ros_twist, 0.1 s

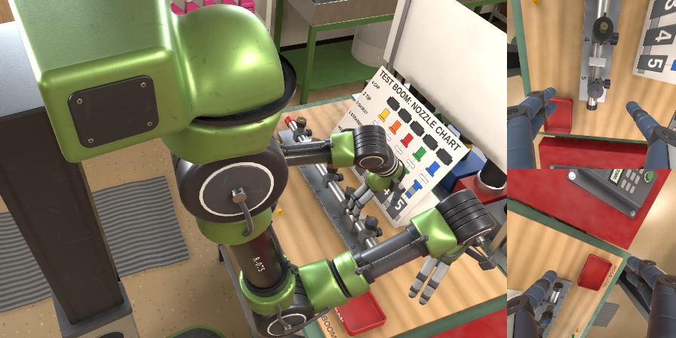R 513 -300 1091, -15 -6 -99, -92 -37 16, 101, tips 0 -60 146, 12 58 147, -12 58 147. L 565 -68 1046, -1 0 -100, 99 -13 -1, 101, tips 0 60 146, 12 -58 147, -12 -58 147. Base. Camera -74 -560 1904, 35 61 -70, 88 -47 3

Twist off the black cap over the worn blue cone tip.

right_twist: {linear: {x: 0.000, y: 0.000, z: 0.000}, angular: {x: 0.00, y: 0.00, z: 0.00}}
right_gripper: {position: 0.081}
right_thumb: {thumb_x: 0.000, thumb_y: 0.037, thumb_z: -0.002}
right_index: {index_x: 0.000, index_y: -0.035, index_z: -0.002}
right_middle: {middle_x: 0.000, middle_y: -0.035, middle_z: -0.002}
left_twist: {linear: {x: 0.015, y: -0.003, z: -0.043}, angular: {x: 0.00, y: 0.00, z: 0.00}}
left_gripper: {position: 0.081}
left_thumb: {thumb_x: 0.000, thumb_y: -0.032, thumb_z: 0.000}
left_index: {index_x: 0.000, index_y: 0.032, index_z: 0.000}
left_middle: {middle_x: 0.000, middle_y: 0.032, middle_z: 0.000}
cmd_vel: {linear: {x: 0.000, y: 0.000}, angular: {z: 0.00}}
